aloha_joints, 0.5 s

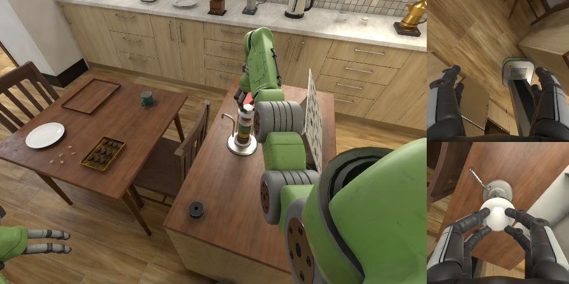R joints 27 45 44 15 132 132 -153, 609 -467 239, -1 0 -100, -21 -98 0, 24, tips 20 -20 146, 18 20 146, -18 19 147, -18 -20 146. L joints 18 -37 96 57 70 -159 141, 416 307 202, 0 0 -100, 0 -100 0, 126, tips 18 74 147, 18 -74 147, -18 -74 147, -18 74 147. Torso joints 831. Base. Head -28 50. Camera 101 -37 793, 57 -30 -77, -47 -88 0
[0.318, -0.644, 1.683, 0.999, 1.214, -2.773, 2.467, 1.00, 0.018, 0.074, 0.147, 0.018, -0.074, 0.147, -0.018, -0.074, 0.147, -0.018, 0.074, 0.147, 0.470, 0.789, 0.763, 0.269, 2.296, 2.301, -2.667, 0.19, 0.020, -0.020, 0.146, 0.018, 0.020, 0.146, -0.018, 0.019, 0.147, -0.018, -0.020, 0.146, 0.831, 0.000, 0.000, 0.000, -0.489, 0.871]

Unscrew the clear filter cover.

[0.318, -0.645, 1.684, 1.000, 1.214, -2.774, 2.467, 1.00, 0.018, 0.074, 0.147, 0.018, -0.074, 0.147, -0.018, -0.074, 0.147, -0.018, 0.074, 0.147, 0.472, 0.770, 0.754, 0.323, 2.283, 2.332, -2.474, 0.43, 0.018, -0.035, 0.146, 0.018, 0.035, 0.146, -0.018, 0.036, 0.147, -0.018, -0.037, 0.147, 0.831, 0.000, 0.000, 0.000, -0.487, 0.871]
